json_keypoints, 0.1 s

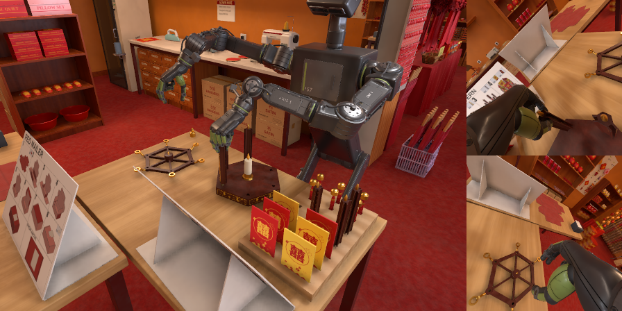R 523 -400 244, 1 1 -100, 86 -51 0, 52, tips 15 13 124, 24 81 126, 6 80 125, -10 40 66, -21 39 59. L 569 -86 157, 1 -2 -100, -95 31 -1, 4, tips 15 -34 124, 16 -61 125, 7 -45 63, -10 -42 56, -22 -42 51. Base. Camera 1169 531 626, -63 -59 -50, -68 73 0
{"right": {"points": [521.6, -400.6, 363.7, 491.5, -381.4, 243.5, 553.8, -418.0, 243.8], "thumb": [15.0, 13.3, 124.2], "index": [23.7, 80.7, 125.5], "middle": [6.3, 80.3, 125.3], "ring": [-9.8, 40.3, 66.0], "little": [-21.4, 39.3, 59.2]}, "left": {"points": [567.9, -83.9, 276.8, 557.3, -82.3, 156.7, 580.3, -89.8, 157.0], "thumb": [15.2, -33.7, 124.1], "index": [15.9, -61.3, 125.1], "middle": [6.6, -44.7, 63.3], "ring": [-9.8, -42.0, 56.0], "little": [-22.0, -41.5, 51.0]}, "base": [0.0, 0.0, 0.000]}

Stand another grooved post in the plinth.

{"right": {"points": [521.4, -400.8, 363.7, 491.4, -381.6, 243.6, 553.6, -418.2, 243.8], "thumb": [15.2, 13.3, 124.2], "middle": [6.1, 80.7, 125.2], "ring": [-9.9, 40.3, 66.0], "little": [-21.1, 39.1, 59.3]}, "left": {"points": [567.5, -83.8, 270.6, 558.8, -82.9, 150.5, 577.8, -89.1, 150.7], "thumb": [16.2, -48.5, 119.5], "index": [17.9, -47.6, 120.2], "middle": [6.6, -44.7, 63.2], "ring": [-9.9, -42.2, 55.9], "little": [-21.6, -41.5, 50.9]}, "base": [0.0, -0.1, 0.000]}
